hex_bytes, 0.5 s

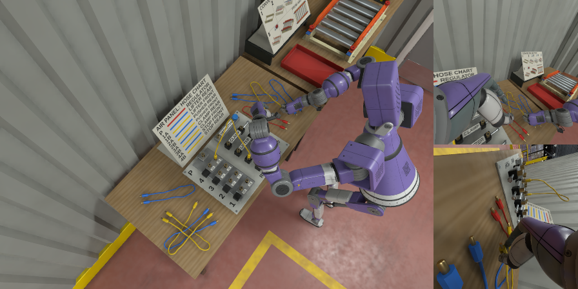R 347 1518 950, -47 70 54, -75 0 -66, 2, tips 15 34 124, 16 58 126, 7 44 67, -10 40 59. L 207 1177 721, 58 73 36, 52 0 -85, 14, tips 15 -27 124, 15 -67 125, 7 -43 74, -10 -40 66. Base. Camera 2370, -2 90 43, 100 2 0

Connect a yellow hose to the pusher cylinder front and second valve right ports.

59F87459F8E8A85928FF980080080080C7FC7F98018017DE8008007F3800800800800800800DA6800800800800800800800800800800800800800800800
